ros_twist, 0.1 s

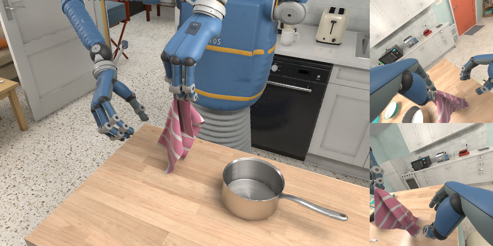R 701 -77 127, 0 77 -64, 100 0 0, 70, tips 26 27 198, 37 123 200, 7 123 199, -22 124 194. L 700 104 294, -1 0 -100, -99 13 1, 0, tips 25 -63 198, 37 -84 201, 8 -81 199, -22 -81 194. Camera 1427 462 737, -74 -36 -57, -43 90 1

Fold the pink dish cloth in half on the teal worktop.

right_twist: {linear: {x: 0.000, y: 0.000, z: 0.000}, angular: {x: 0.00, y: 0.00, z: 0.00}}
right_gripper: {position: 0.070}
right_thumb: {thumb_x: 0.000, thumb_y: 0.000, thumb_z: 0.000}
right_index: {index_x: 0.000, index_y: 0.000, index_z: 0.000}
right_middle: {middle_x: 0.000, middle_y: 0.000, middle_z: 0.000}
right_ring: {ring_x: 0.000, ring_y: 0.000, ring_z: 0.000}
left_twist: {linear: {x: 0.000, y: 0.000, z: 0.000}, angular: {x: 0.00, y: 0.00, z: 0.00}}
left_gripper: {position: 0.000}
left_thumb: {thumb_x: 0.000, thumb_y: 0.000, thumb_z: 0.000}
left_index: {index_x: 0.000, index_y: 0.000, index_z: 0.000}
left_middle: {middle_x: 0.000, middle_y: 0.000, middle_z: 0.000}
left_ring: {ring_x: 0.000, ring_y: 0.000, ring_z: 0.000}
